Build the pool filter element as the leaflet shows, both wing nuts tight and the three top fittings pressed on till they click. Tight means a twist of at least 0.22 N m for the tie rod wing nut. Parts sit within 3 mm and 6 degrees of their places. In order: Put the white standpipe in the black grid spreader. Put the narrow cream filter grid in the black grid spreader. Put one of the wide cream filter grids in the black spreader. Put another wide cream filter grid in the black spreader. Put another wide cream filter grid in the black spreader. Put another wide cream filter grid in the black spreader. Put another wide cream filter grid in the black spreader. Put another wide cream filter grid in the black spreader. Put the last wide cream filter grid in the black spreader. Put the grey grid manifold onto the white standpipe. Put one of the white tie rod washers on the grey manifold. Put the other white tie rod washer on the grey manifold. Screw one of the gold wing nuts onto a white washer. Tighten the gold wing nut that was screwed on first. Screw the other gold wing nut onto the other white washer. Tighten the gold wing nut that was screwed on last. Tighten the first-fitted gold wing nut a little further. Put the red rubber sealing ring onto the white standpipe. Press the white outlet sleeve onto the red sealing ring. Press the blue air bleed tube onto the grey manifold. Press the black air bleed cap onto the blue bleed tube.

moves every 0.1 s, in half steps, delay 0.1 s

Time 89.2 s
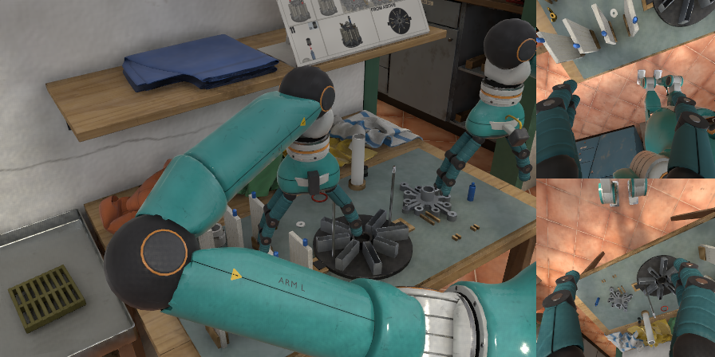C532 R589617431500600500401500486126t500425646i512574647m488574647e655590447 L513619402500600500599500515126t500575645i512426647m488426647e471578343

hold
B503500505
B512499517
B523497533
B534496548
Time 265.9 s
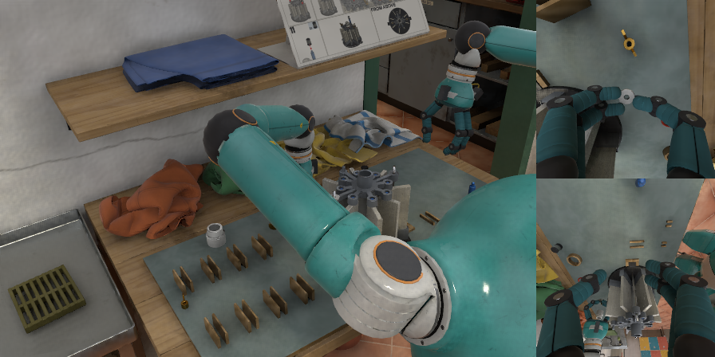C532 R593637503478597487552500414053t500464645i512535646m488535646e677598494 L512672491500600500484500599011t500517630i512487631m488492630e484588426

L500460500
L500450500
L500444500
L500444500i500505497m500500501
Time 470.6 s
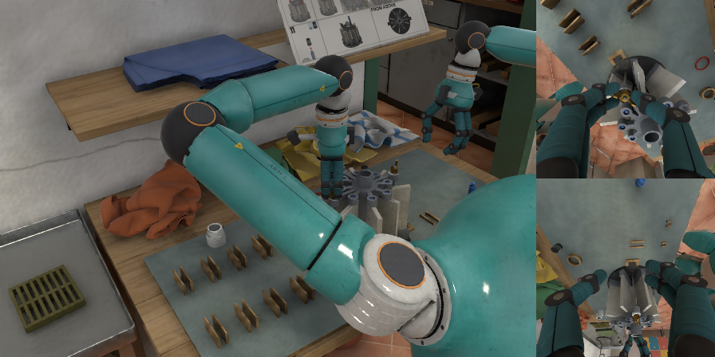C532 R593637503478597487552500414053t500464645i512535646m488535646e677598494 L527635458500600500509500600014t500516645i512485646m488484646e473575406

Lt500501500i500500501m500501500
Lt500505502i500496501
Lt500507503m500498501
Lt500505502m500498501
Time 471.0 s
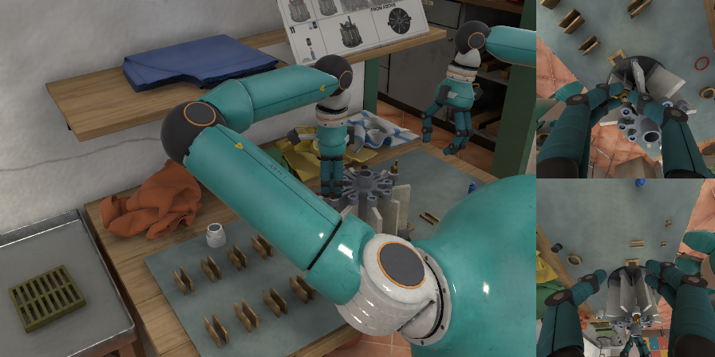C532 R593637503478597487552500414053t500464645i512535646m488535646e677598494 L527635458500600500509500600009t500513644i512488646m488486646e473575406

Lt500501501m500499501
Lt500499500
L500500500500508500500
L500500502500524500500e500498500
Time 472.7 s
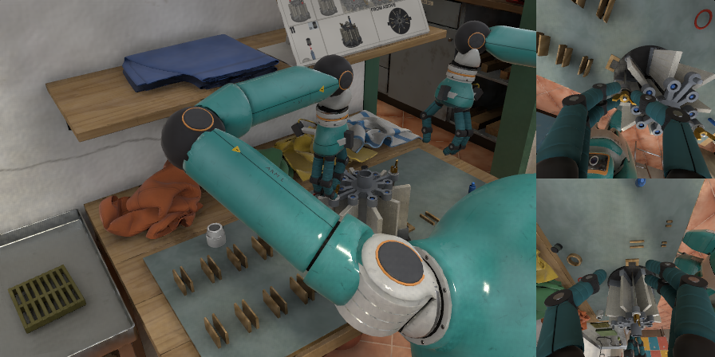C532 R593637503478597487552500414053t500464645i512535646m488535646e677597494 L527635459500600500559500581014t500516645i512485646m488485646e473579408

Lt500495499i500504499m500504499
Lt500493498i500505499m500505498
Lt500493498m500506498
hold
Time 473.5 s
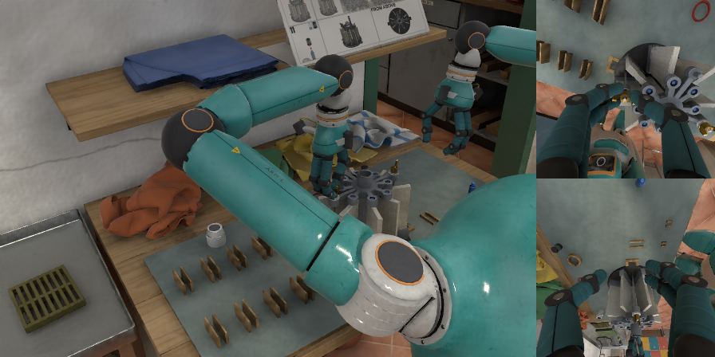C532 R593637503478597487552500414053t500464645i512535646m488535646e677597494 L527635459500600500564500577009t500514645i512489645m488486647e472579408

L502500502500534500500t500500499m500502499
L500500500500522500500
L500500500t500501500i500499500m500501499
Lm500501500
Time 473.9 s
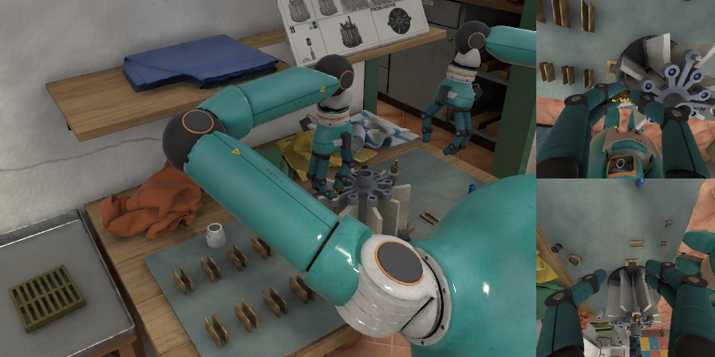C532 R593637503478597487552500414053t500464645i512535646m488535646e677598494 L527635459500600500580500561010t500514645i512488646m488485647e473580409

hold
Lt500499500
hold
L500500500500504500500
L500500500500518500500
L502500502500530500500t500501500i500499500
L502500502500536500500
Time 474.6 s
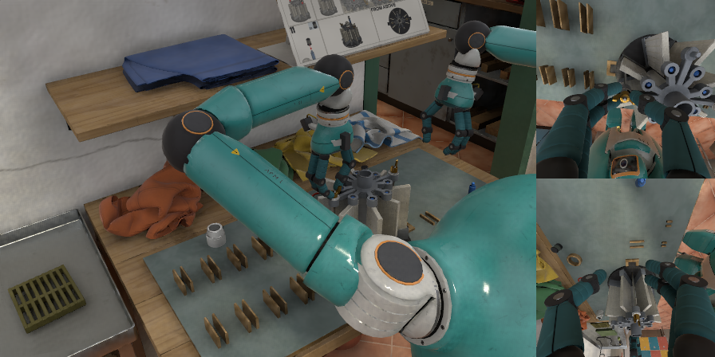C532 R593637503478597487552500414053t500464645i512535646m488535646e677598494 L527635459500600500585500553011t500514645i512487646m488486647e472581409

L502500502500538500500
L502500502500538500500
L502500502500536500500
L500500502502524500500t500499500
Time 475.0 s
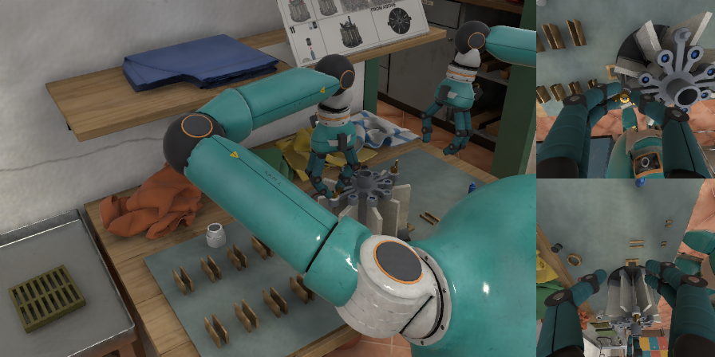C532 R593637503478597487552500414053t500464645i512535646m488535646e677598494 L528635459500600500595500532012t500515645i512486646m488485647e472582410

hold
L500500500i500501500
hold
L500500500500502500500t500501500
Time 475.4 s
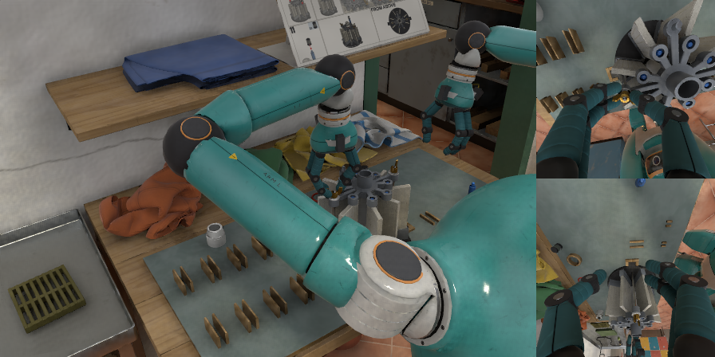C532 R593637503478597487552500414053t500464645i512535646m488535646e677598494 L528635459500600500597500522011t500514645i512487646m488485647e472583410

L500500502500516500500e502496502
L502500502500532500500i500499500
L502500502500538500500
L502500502500538500500
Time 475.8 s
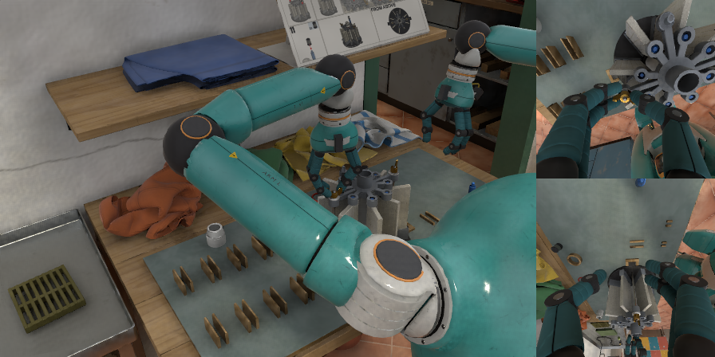C532 R593637503478597487552500414053t500464645i512535646m488535646e677597494 L528635459500600500600500508012t500515645i512487646m488485647e472582410

L502500502500538500500
L502500502500536500500t500499500
L500500502500524500500i500501500
hold
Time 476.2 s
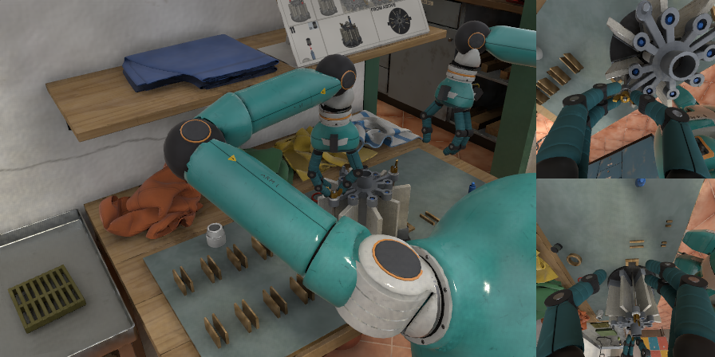C532 R593637503478597487552500414053t500464645i512535646m488535646e677597494 L528635459500600500598500482012t500515645i512486646m488486647e472584411

hold
hold
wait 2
L500500500500508500500i500499501
L500500502500516500500
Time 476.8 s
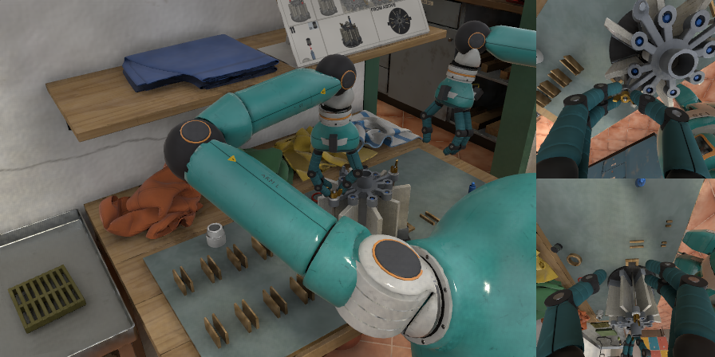C532 R593637503478597487552500414053t500464645i512535646m488535646e677597494 L528635459500600500598500480012t500515645i512487646m488486647e472585411

L500500502500520500500
L500500502500520500500
hold
L500500502
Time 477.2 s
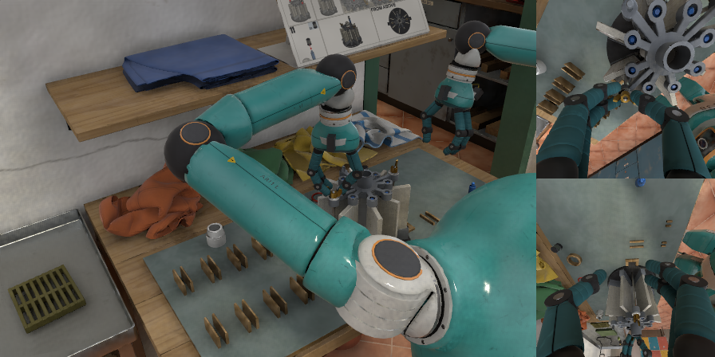C532 R593637503478597487552500414053t500464645i512535646m488535646e677597494 L529635459500600500595500468012t500515645i512486647m488486647e472586412

hold
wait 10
L500500502500492500500t500501500i500499500m500499500
L500500502500480500500t500506500i500494500m500494500
L498500500502474500500t500512500i500488500m500488500e500488492
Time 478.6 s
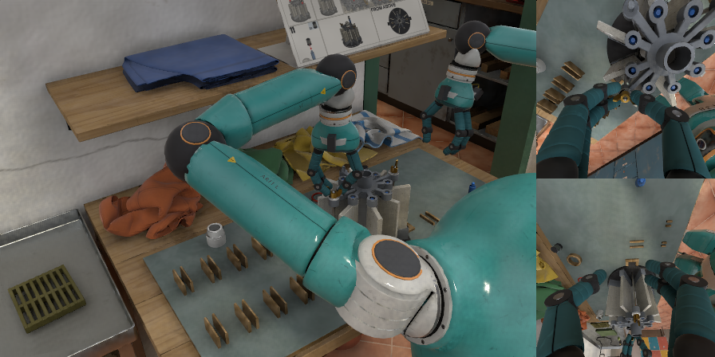C532 R593637503478597487552500414053t500464645i512535646m488535646e677597494 L529635459500600499596500473013t500515645i512485647m488485647e472586412

L498498500502474500500t500513500i500488500m500487500
L498498500500482500500t500509500m500488500
L500498500m500494500
L500492500m500498500
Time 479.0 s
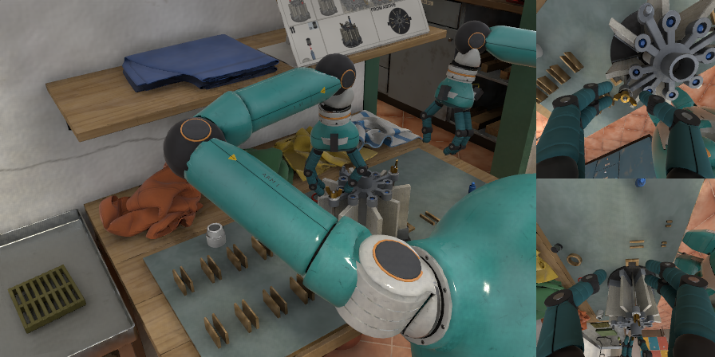C532 R593637503478597487552500414053t500464645i512535646m488535646e677597494 L528635459500600500599500488039t500528645i512473647m488472647e472584411

L500484500500496500500
L500472500500492500500m500501500
L502464502500490500500
L511468506500482500500
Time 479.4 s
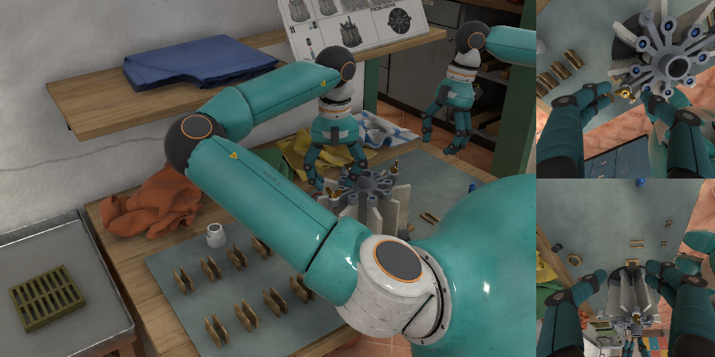C532 R593637503478597487552500414053t500464645i512535646m488535646e677597494 L528630459500600500600500492040t500529645i512473647m488472647e472582411

L519480510500472500500
L526490515500466502500
L529496518500462500500
L529500518500462500500
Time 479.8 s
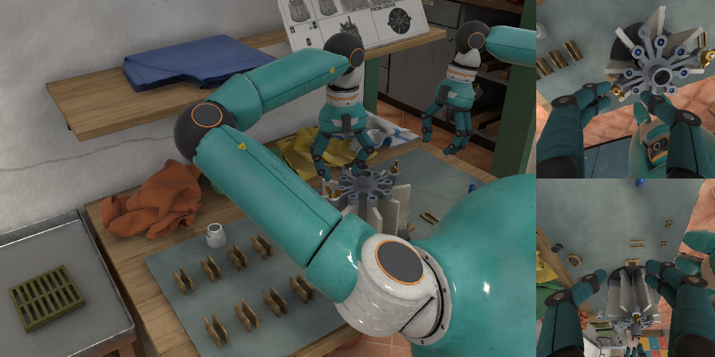C532 R593637503478597487552500414053t500464645i512535646m488535646e677597494 L533626462500600500599500513040t500529645i512473647m488472647e476579413

L528502516500464500500
L530502516500464500500e526484517
L531500518500464500500
L531500518500462500500
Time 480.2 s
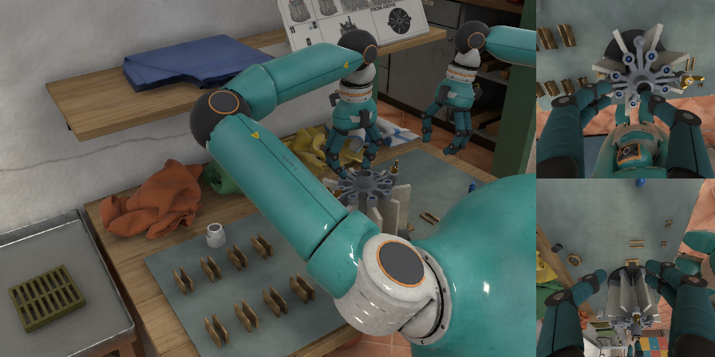C532 R593637503478597487552500414053t500464645i512535646m488535646e677597494 L539627466500600500592500540040t500529645i512473647m488472647e482576417

L529500518502462500500
L529500518502464500500
L529500518500464500500
L530500516500464500500
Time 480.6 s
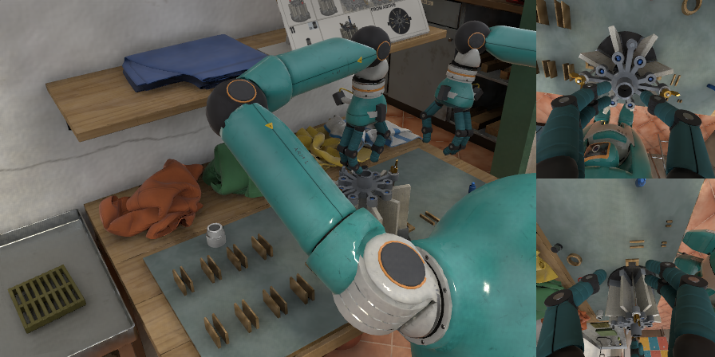C532 R593637503478597487552500414053t500464645i512535646m488535646e677597494 L545627470500600500577500564040t500529645i512473647m488472647e488574421

L530500516500464500500
L528500516500462500500
L529500518502462500500
L529500518502464500500e531486510
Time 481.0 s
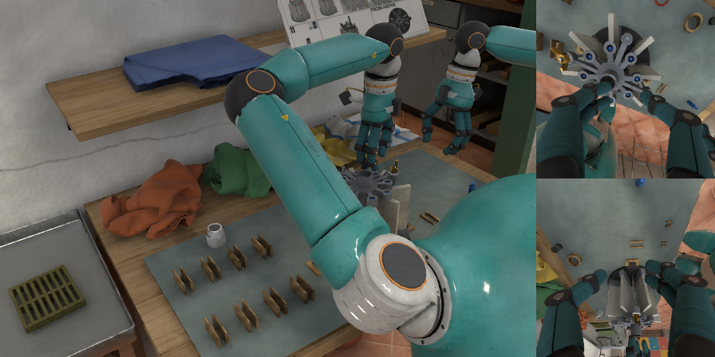C532 R593637503478597487552500414053t500464645i512535646m488535646e677597494 L552627473500600500556501583040t500529645i512473647m488472647e494572425

L528500516500464500500
L530500516500464500500
L528504516500466500500
L521516514500472500500
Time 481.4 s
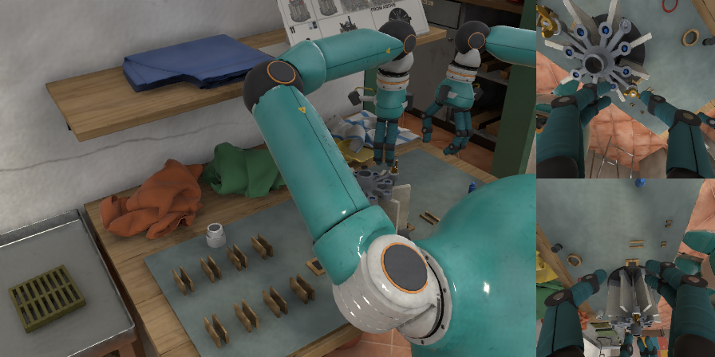C532 R593637503478597487552500414053t500464645i512535646m488535646e677598494 L558627477500600500532500595040t500529645i512473647m488472647e501570427

L512530508500478500500
L505534503502486500500
L500528502502494500500
L500520500500496500500
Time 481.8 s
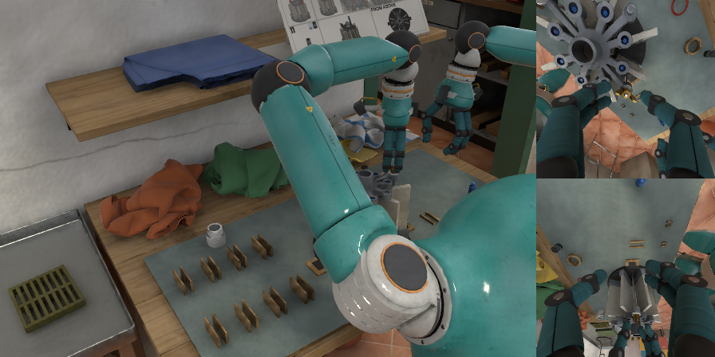C532 R593637503478597487552500414053t500464645i512535646m488535646e677598494 L561633479500600500518500598040t500529645i512473647m488472647e504571430

L500516500
hold
hold
hold
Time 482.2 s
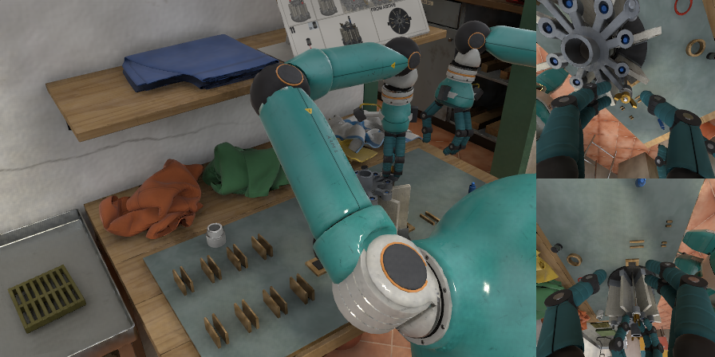C532 R593637503478597487552500414053t500464645i512535646m488535646e677598494 L561635478499600500517500599040t500529645i512473647m488472647e504572430

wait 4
L502500500t500492500i500509500m500509500
L502500502t500488500i500513500m500512500
Lt500488500m500512500
Lt500496499i500504499m500504499
Lt500488495i500510496m500510496
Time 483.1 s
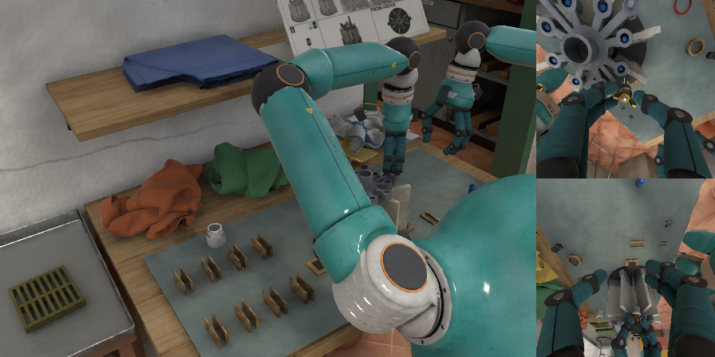C532 R593637503478597487552500414053t500464645i512535646m488535646e677597494 L561635479499600500517500599017t500518645i512484647m488483647e504572431

Lt500497499i500503499m500503499
Lt500492498i500507498m500507498
Lt500494498i500506498m500506498
Li500505498m500506498
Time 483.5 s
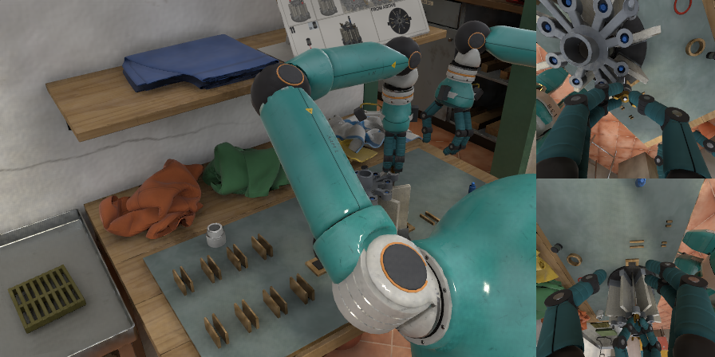C532 R593637503478597487552500414053t500464645i512535646m488535646e677597494 L561635479499600500517500599006t500512643i512490645m488487645e504572431

L500500500t500498499i500501500m500504499
L500500500500502500500t500501501i500497502m500502500
L500500500500514500500
L500500502500530500500i500498501
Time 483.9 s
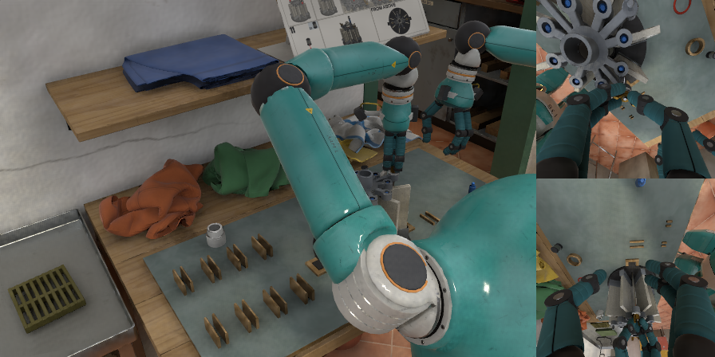C532 R593637503478597487552500414053t500464645i512535646m488535646e677598494 L561635479499600500518500598005t500512643i512492645m488487646e504572431

L500500502500536500500
L502502502500538500500t500501501m500501500
L502502502500538500500i500499501
L502500502500534500500
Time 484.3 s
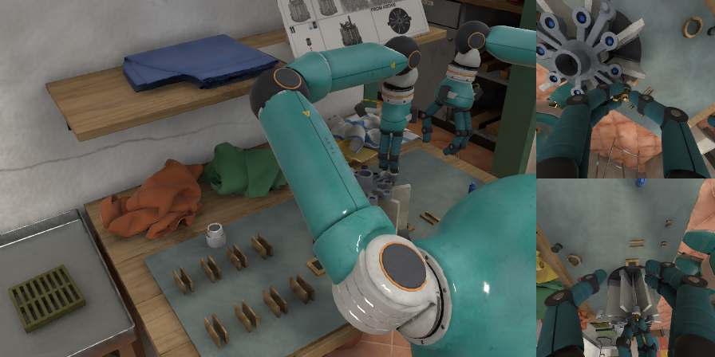C532 R593637503478597487552500414053t500464645i512535646m488535646e677597494 L561635479500600500547500588006t500512644i512490645m488488646e503575432

L502500502500522500500t500501501i500499501m500500501
hold
Lt500502501i500497500m500499500
L500502500t500501501i500501500m500501500
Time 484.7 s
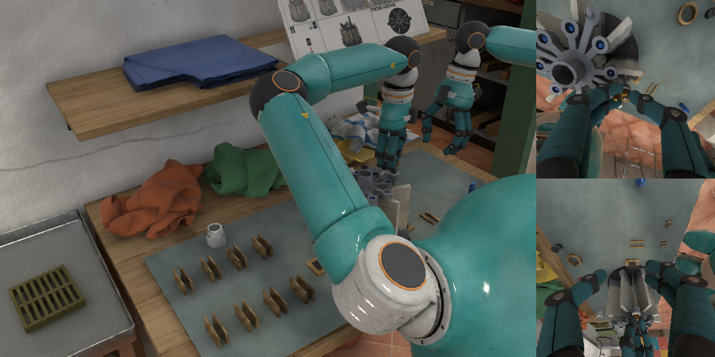C532 R593637503478597487552500414053t500464645i512535646m488535646e677598494 L561635479500600500555500583008t500512645i512488646m488487646e503575432

L500502500500502500500t500502501i500498500m500499500
L502502500500516500500i500498500
L502502502500530500500e502502502
L502502502500536500500
L502502502500538500500
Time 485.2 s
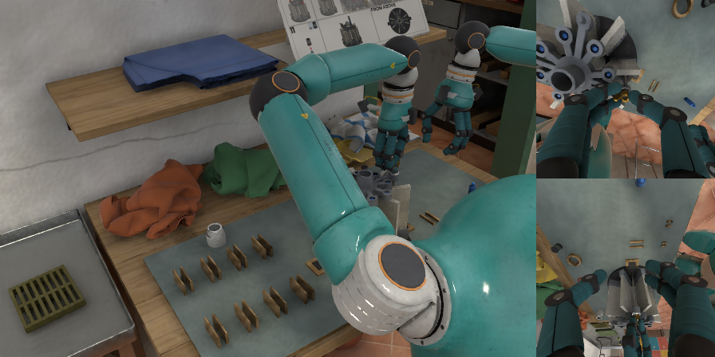C532 R593637503478597486552500414053t500464645i512535646m488535646e677598494 L561635479500600500569500573009t500512645i512486646m488487646e503576432

L502502502500538500500
L502502502500536500500
L502502500500524500500
hold
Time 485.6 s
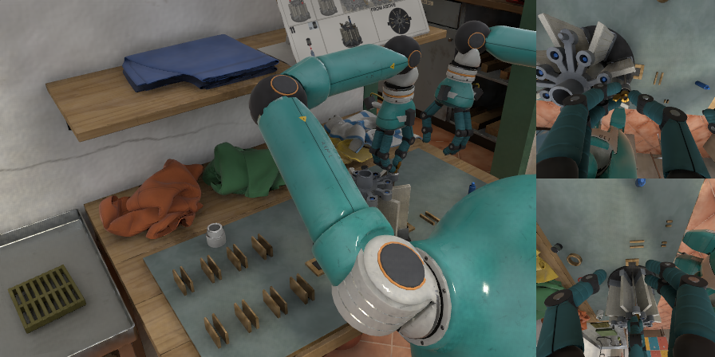C532 R593637503478597487552500414053t500464645i512535646m488535646e677598494 L562635480500600500583500555009t500512645i512486646m488487646e503578433

L500502500
hold
L500502500500502500500
L500502500500516500500
L502502500500530502500
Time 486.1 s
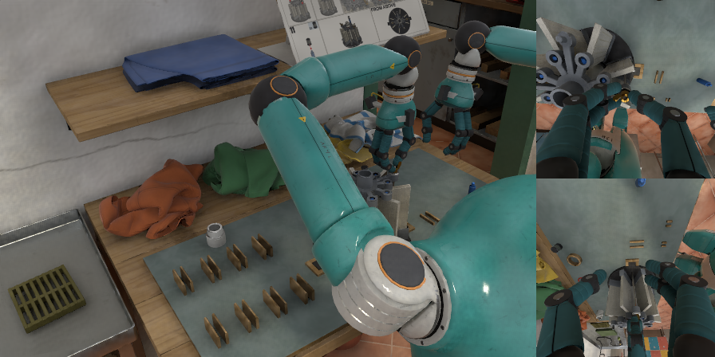C532 R593637503478597487552500414053t500464645i512535646m488535646e677598494 L562635480500600500585500552009t500512645i512486646m488487646e503578433

L502502502500536502500
L502502502500538500500
L502502502500538500500
L502502502500536500500
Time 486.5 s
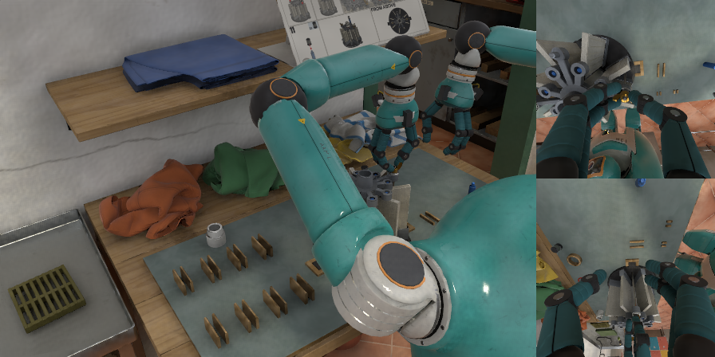C532 R593637503478597487552500414053t500464645i512535646m488535646e677598494 L562635480500600500596500528009t500513645i512486646m488487646e503580434

L500502502500522500500
hold
hold
L500500500500516500500
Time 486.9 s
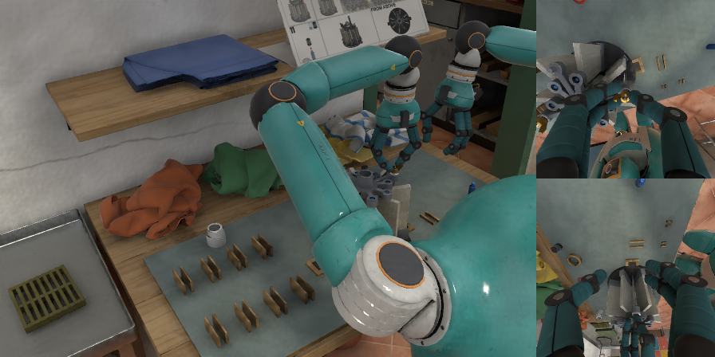C532 R593637503478597487552500414053t500464645i512535646m488535646e677598494 L562635480500600500599500515009t500513645i512486646m488487646e503581435

L502500500500532500500
L502502502500538500500
L502502500500536500500
L500500500500522500500
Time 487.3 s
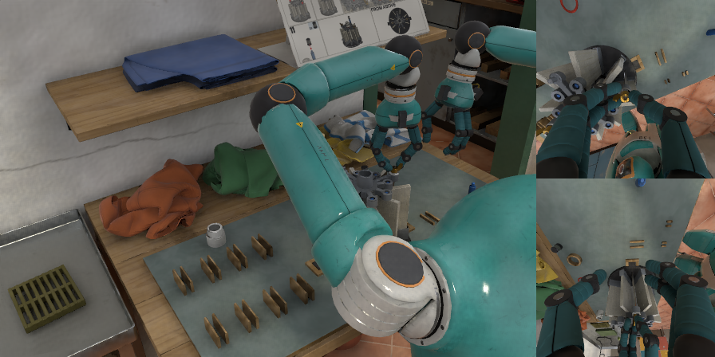C532 R593637503478597487552500414053t500464645i512535646m488535646e677598494 L563635480500600500600500497009t500513645i512486646m488487646e503582435

L500500500500510500500
hold
hold
L502502500500516500500e502496500
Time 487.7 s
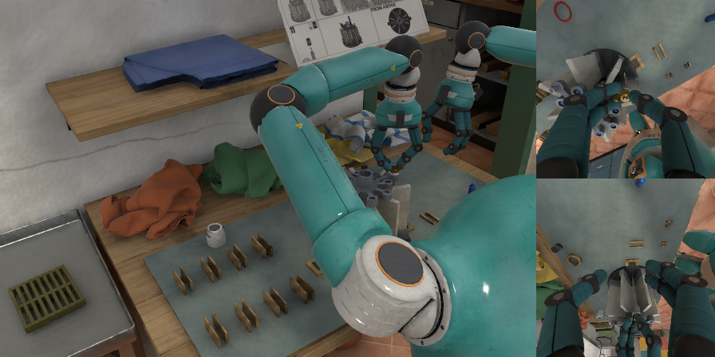C532 R593637503478597487552500414053t500464645i512535646m488535646e677598494 L563635480500600500599500488010t500513645i512486646m488487646e503583435

L502502500500532502500
L502500500500538502500
L502500500500536500500
L500502500500524500500
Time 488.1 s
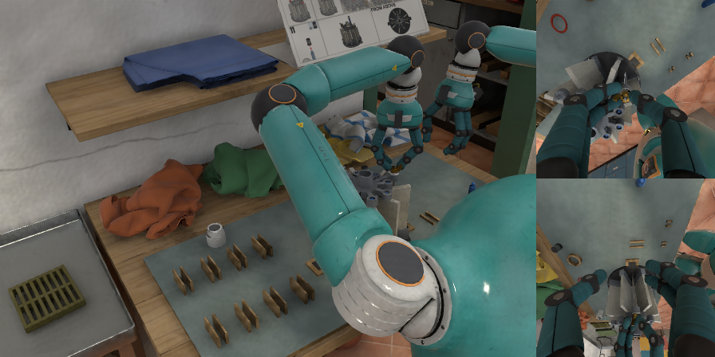C532 R593637503478597487552500414053t500464645i512535646m488535646e677598494 L563635480499600500594501467010t500513645i512486646m488487646e503583436

L500502500500510500500
hold
hold
hold
hold
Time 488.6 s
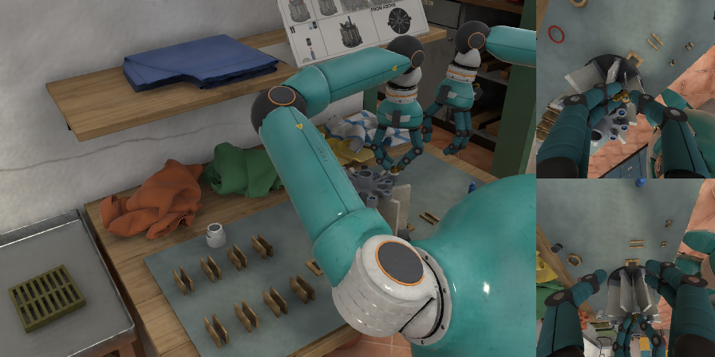C532 R593637503478597487552500414053t500464645i512535646m488535646e677598494 L563635480500600500592500461010t500513645i512486646m488487646e503583436

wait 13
L500500500500516500500
L502500500500532500500
L502500500500540500500
L502500500500538500500
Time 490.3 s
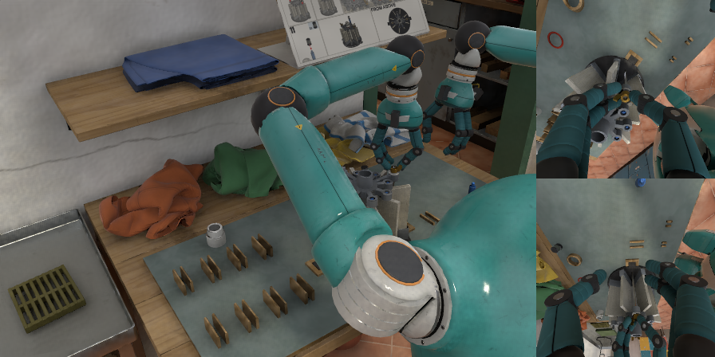C532 R593637503478597487552500414053t500464645i512535646m488535646e677598494 L563635480500600500587500451010t500513645i512486646m488487646e503584436

L502500502500522500500
L500500502500508500500
hold
hold
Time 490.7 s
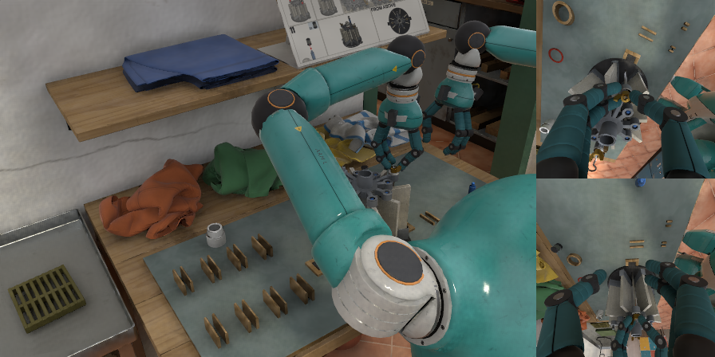C532 R593637503478597487552500414053t500464645i512535646m488535646e677598494 L563635480499600500578500437010t500514645i512486646m488487646e503585437

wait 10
L500500502500490500500
L500500502500480500500
L500500502502474500500
L498500500502474500500
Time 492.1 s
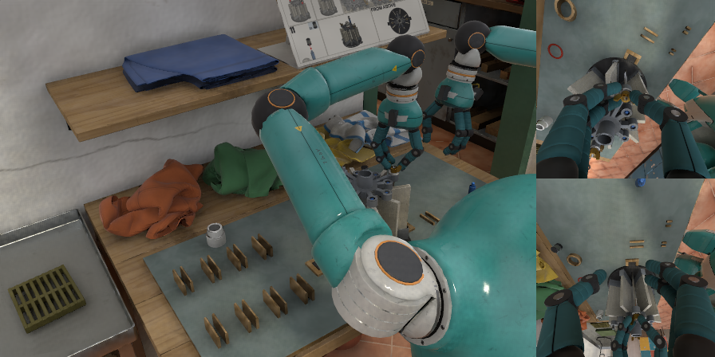C532 R593637503478597487552500414053t500464645i512535646m488535646e677598494 L563635480499600500584500446010t500514645i512486646m488487646e503585436

L500500500500484500500t500501500
hold
hold
hold
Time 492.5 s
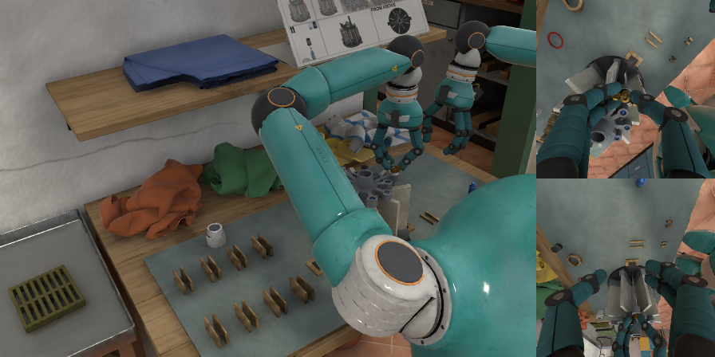C532 R593637503478597487552500414053t500464645i512535647m488535646e677598494 L563635480500600500589500454011t500515645i512486646m488486646e503584436

Rt500497501i500502501m500502501
Rt500488503i500511503m500512503
Rt500476504i500525503m500523503
Rt500466500i500529501m500533500
Rt500475498i500527497m500524498
Rt500485497m500517497
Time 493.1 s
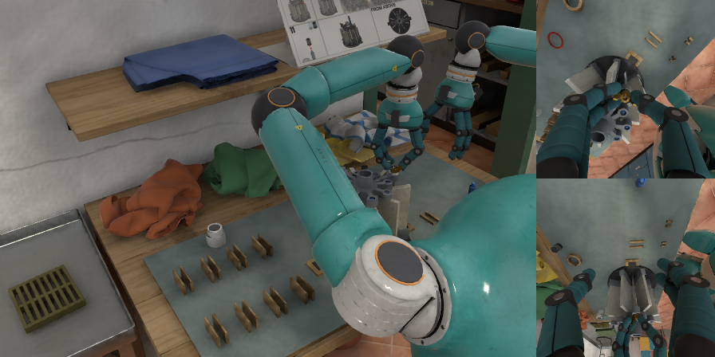C532 R593637503478597487552500414110t500435649i512562650m488562650e677598494 L563635480500600500589500454011t500515645i512486646m488486646e503584436

Rt500492497
hold
Rt500498499
Rt500509500i500492500m500492500 Lt500501500i500499500m500498500
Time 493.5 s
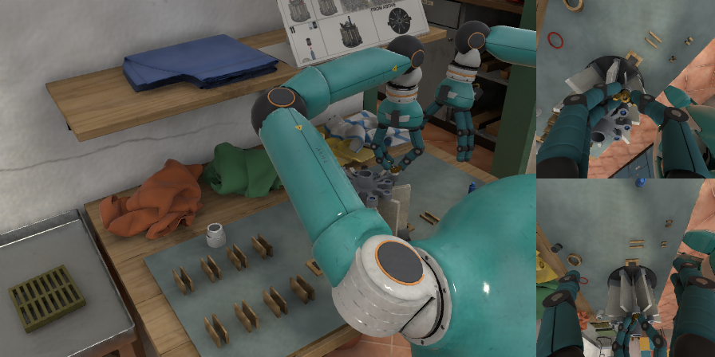C532 R593637503478597487552500414126t500424645i512573647m488573647e677598494 L563635480500600500589500454011t500515645i512486646m488486646e503584436

Rt500513500i500488500m500488500 Lt500507500i500493500m500493500
Rt500512499i500489499m500490499 Lt500512500i500488500m500488500
Rt500509499i500490499m500491499 Lt500513500i500487500m500488500
Rt500507500i500489500m500490500
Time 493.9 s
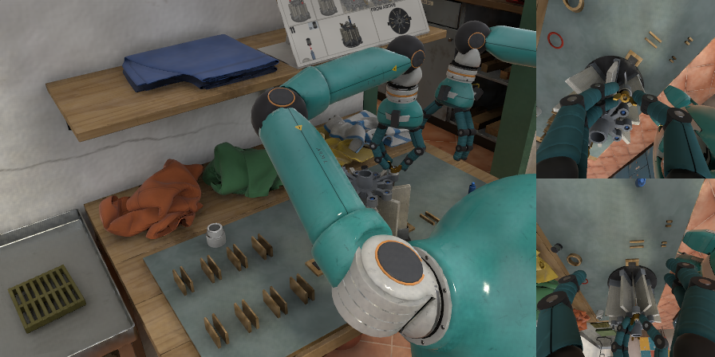C532 R593637503478597487552500414108t500436646i512562647m488562647e677598494 L563635480500600500589500454023t500521646i512481646m488481646e503584436

Rt500506500i500488500m500489500 Lt500504500
Rt500506500i500488500m500488500 Lm500498500
Rt500506500i500488495m500489498
Rt500507500i500488490m500489493
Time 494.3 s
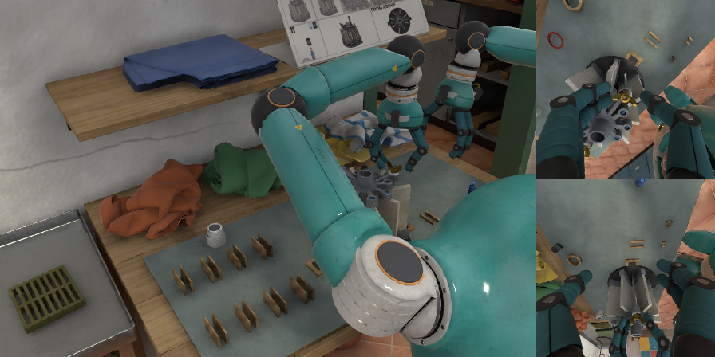C532 R593637503478597487552500414088t500445645i512548647m488550647e677598494 L563635480500600500589500454040t500529646i512472646m488473646e503584436

Rt500508500i500488485m500488487
Rt500509497i500496493m500490486
Rt500509493i500497493m500496493
Rt500509490m500498496
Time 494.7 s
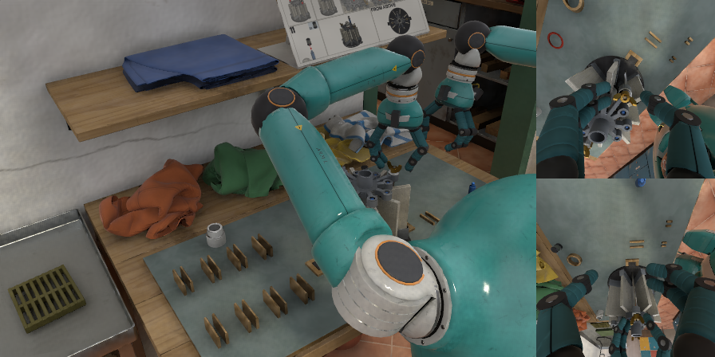C532 R593637503478597487552500414063t500454645i512533634m488534635e677598494 L563635480500600500589500454040t500529646i512472646m488472646e503584436

Rt500508490i500498497
Rt500504494
Rt500503495
Rt500502497
